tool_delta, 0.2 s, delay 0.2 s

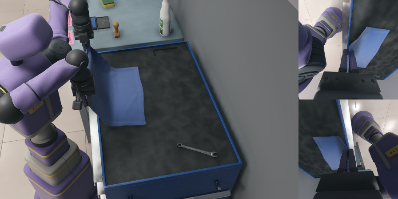R -210 744 665, 0 100 0, -99 0 -13, 4. L -251 744 950, 0 100 0, 99 0 13, 5. Camera 906, -1 74 67, 100 1 0

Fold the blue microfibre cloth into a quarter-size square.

R499467527503501500499 L500539528500500492499
